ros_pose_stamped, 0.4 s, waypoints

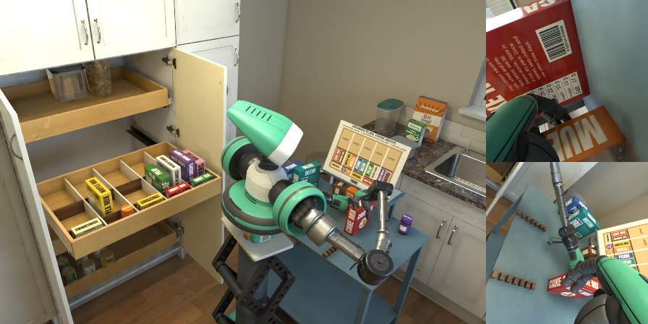R 390 -172 1141, 21 -4 -98, 16 99 -1, 61, tips 15 9 124, 23 85 126, 6 85 126, -10 40 66, -21 39 59. L 683 157 867, 91 22 -34, -24 97 0, 60, tips 15 -10 124, 24 -84 126, 7 -85 126, -10 -40 66, -21 -39 60. Base. Camera -754 -1065 2153, 45 74 -50, 87 -50 4
right_pose: {position: {x: 0.3900, y: -0.1722, z: 1.1415}, orientation: {x: 0.077, y: 0.991, z: -0.012, w: 0.109}}
right_gripper: {position: 0.0613}
right_thumb: {thumb_x: 0.0152, thumb_y: 0.0086, thumb_z: 0.1245}
right_index: {index_x: 0.0234, index_y: 0.0851, index_z: 0.1256}
right_middle: {middle_x: 0.0060, middle_y: 0.0847, middle_z: 0.1255}
right_ring: {ring_x: -0.0103, ring_y: 0.0403, ring_z: 0.0658}
right_little: {little_x: -0.0214, little_y: 0.0395, little_z: 0.0594}
left_pose: {position: {x: 0.6828, y: 0.1566, z: 0.8667}, orientation: {x: -0.098, y: 0.812, z: 0.069, w: 0.571}}
left_gripper: {position: 0.0599}
left_thumb: {thumb_x: 0.0153, thumb_y: -0.0096, thumb_z: 0.1243}
left_index: {index_x: 0.0238, index_y: -0.0844, index_z: 0.1255}
left_middle: {middle_x: 0.0067, middle_y: -0.0846, middle_z: 0.1257}
left_ring: {ring_x: -0.0101, ring_y: -0.0401, ring_z: 0.0659}
left_little: {little_x: -0.0212, little_y: -0.0388, little_z: 0.0600}
base: {forward: 0.0000, left: 0.0000, turn_left: 0.000}

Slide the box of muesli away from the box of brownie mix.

right_pose: {position: {x: 0.3902, y: -0.1719, z: 1.1414}, orientation: {x: 0.077, y: 0.991, z: -0.012, w: 0.108}}
right_gripper: {position: 0.0610}
right_thumb: {thumb_x: 0.0153, thumb_y: 0.0088, thumb_z: 0.1245}
right_index: {index_x: 0.0233, index_y: 0.0852, index_z: 0.1256}
right_middle: {middle_x: 0.0060, middle_y: 0.0844, middle_z: 0.1255}
right_ring: {ring_x: -0.0099, ring_y: 0.0400, ring_z: 0.0660}
right_little: {little_x: -0.0208, little_y: 0.0394, little_z: 0.0587}
left_pose: {position: {x: 0.6830, y: 0.1568, z: 0.8570}, orientation: {x: -0.097, y: 0.813, z: 0.068, w: 0.570}}
left_gripper: {position: 0.0587}
left_thumb: {thumb_x: 0.0156, thumb_y: -0.0113, thumb_z: 0.1243}
left_index: {index_x: 0.0238, index_y: -0.0818, index_z: 0.1255}
left_middle: {middle_x: 0.0067, middle_y: -0.0821, middle_z: 0.1256}
left_ring: {ring_x: -0.0102, ring_y: -0.0402, ring_z: 0.0660}
left_little: {little_x: -0.0209, little_y: -0.0387, little_z: 0.0600}
base: {forward: 0.0001, left: 0.0000, turn_left: 0.000}
